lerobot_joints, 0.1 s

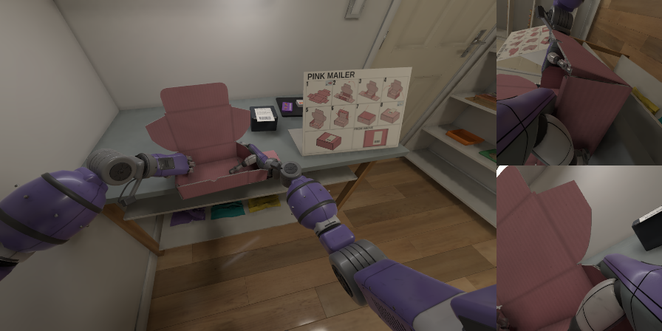R joints 54 13 -14 72 97 -35 -13, 642 -46 804, 19 94 -30, 96 -11 26, 96, tips 19 -8 123, 21 109 123, 4 107 125, -13 107 122. L joints 77 45 -53 98 64 -44 -58, 611 133 806, 61 7 -79, -10 99 0, 15, tips 15 -35 122, 21 -66 125, 4 -64 125, -12 -63 122. Torso joints 349. Base. Head -11 46. Camera 186 -17 1230, 68 -14 -72, -20 -98 0
{"right_j1.pos": 54.4, "right_j2.pos": 13.3, "right_j3.pos": -14.0, "right_j4.pos": 72.2, "right_j5.pos": 96.5, "right_j6.pos": -34.9, "right_j7.pos": -12.8, "right_grip.pos": 100, "right_thumb_x.pos": 18.6, "right_thumb_y.pos": -8.4, "right_thumb_z.pos": 123.1, "right_index_x.pos": 21.0, "right_index_y.pos": 108.5, "right_index_z.pos": 123.0, "right_middle_x.pos": 4.1, "right_middle_y.pos": 106.6, "right_middle_z.pos": 124.7, "right_ring_x.pos": -12.5, "right_ring_y.pos": 106.8, "right_ring_z.pos": 121.6, "left_j1.pos": 76.9, "left_j2.pos": 45.0, "left_j3.pos": -53.2, "left_j4.pos": 97.6, "left_j5.pos": 64.4, "left_j6.pos": -44.4, "left_j7.pos": -57.5, "left_grip.pos": 15, "left_thumb_x.pos": 14.9, "left_thumb_y.pos": -35.5, "left_thumb_z.pos": 122.4, "left_index_x.pos": 20.7, "left_index_y.pos": -65.7, "left_index_z.pos": 124.6, "left_middle_x.pos": 4.5, "left_middle_y.pos": -64.3, "left_middle_z.pos": 124.7, "left_ring_x.pos": -12.2, "left_ring_y.pos": -62.9, "left_ring_z.pos": 122.1, "t1.pos": 349.2, "forward.pos": 0.0, "left.pos": 0.0, "turn_left.pos": 0.0, "pan.pos": -11.5, "tilt.pos": 45.7}

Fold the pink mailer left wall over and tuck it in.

{"right_j1.pos": 54.0, "right_j2.pos": 11.6, "right_j3.pos": -12.1, "right_j4.pos": 70.1, "right_j5.pos": 99.8, "right_j6.pos": -36.5, "right_j7.pos": -18.4, "right_grip.pos": 100, "right_thumb_x.pos": 12.0, "right_thumb_y.pos": -7.7, "right_thumb_z.pos": 122.0, "right_index_x.pos": 22.0, "right_index_y.pos": 108.7, "right_index_z.pos": 123.0, "right_middle_x.pos": 4.1, "right_middle_y.pos": 106.5, "right_middle_z.pos": 124.8, "right_ring_x.pos": -12.6, "right_ring_y.pos": 106.7, "right_ring_z.pos": 121.6, "left_j1.pos": 77.0, "left_j2.pos": 46.0, "left_j3.pos": -53.8, "left_j4.pos": 96.5, "left_j5.pos": 68.5, "left_j6.pos": -41.3, "left_j7.pos": -59.8, "left_grip.pos": 0, "left_thumb_x.pos": 17.9, "left_thumb_y.pos": -53.4, "left_thumb_z.pos": 115.4, "left_index_x.pos": 20.7, "left_index_y.pos": -53.4, "left_index_z.pos": 120.8, "left_middle_x.pos": 4.5, "left_middle_y.pos": -55.8, "left_middle_z.pos": 121.8, "left_ring_x.pos": -12.2, "left_ring_y.pos": -57.9, "left_ring_z.pos": 120.1, "t1.pos": 348.3, "forward.pos": 0.2, "left.pos": 0.0, "turn_left.pos": 0.0, "pan.pos": -11.4, "tilt.pos": 45.7}
